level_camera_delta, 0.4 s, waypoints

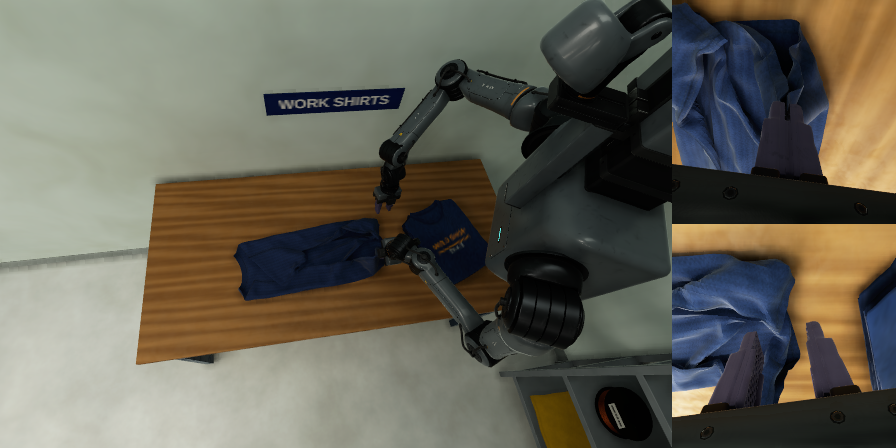R 279 1108 626, 3 99 -14, 95 2 32, 39. L 274 1135 434, -6 97 23, 19 24 -95, 2. Base. Camera 1271, 7 89 44, 100 -8 0

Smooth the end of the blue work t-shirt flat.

R487500498500499500500 L487500497500500500498 B488493500
